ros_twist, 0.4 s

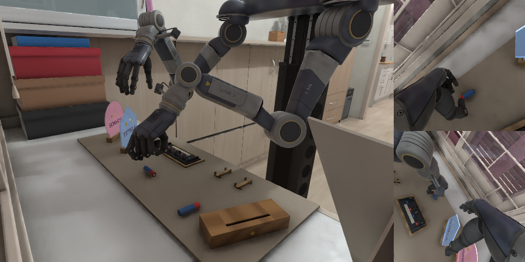R 483 -186 211, 0 0 -100, 81 59 0, 96, tips 15 -12 123, 21 106 124, 4 106 125, -13 107 122, -28 104 102. L 546 6 52, 0 0 -100, -100 -8 0, 20, tips 16 -23 106, 17 -71 107, 6 -44 75, -10 -40 66, -21 -39 60. Base. Camera 770 542 328, -54 -78 -32, -82 57 2

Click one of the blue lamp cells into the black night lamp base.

right_twist: {linear: {x: 0.000, y: 0.000, z: 0.000}, angular: {x: 0.00, y: 0.00, z: 0.00}}
right_gripper: {position: 0.096}
right_thumb: {thumb_x: 0.000, thumb_y: 0.000, thumb_z: 0.000}
right_index: {index_x: 0.000, index_y: 0.000, index_z: 0.000}
right_middle: {middle_x: 0.000, middle_y: 0.000, middle_z: 0.000}
right_ring: {ring_x: 0.000, ring_y: 0.000, ring_z: 0.000}
right_little: {little_x: 0.000, little_y: 0.000, little_z: 0.000}
left_twist: {linear: {x: 0.001, y: 0.008, z: -0.078}, angular: {x: 0.00, y: 0.00, z: 0.00}}
left_gripper: {position: 0.011}
left_thumb: {thumb_x: 0.002, thumb_y: -0.013, thumb_z: 0.000}
left_index: {index_x: 0.003, index_y: 0.020, index_z: 0.002}
left_middle: {middle_x: 0.000, middle_y: 0.000, middle_z: 0.000}
left_ring: {ring_x: 0.000, ring_y: 0.000, ring_z: 0.000}
left_little: {little_x: 0.000, little_y: 0.000, little_z: 0.000}
cmd_vel: {linear: {x: 0.000, y: 0.000}, angular: {z: 0.000}}
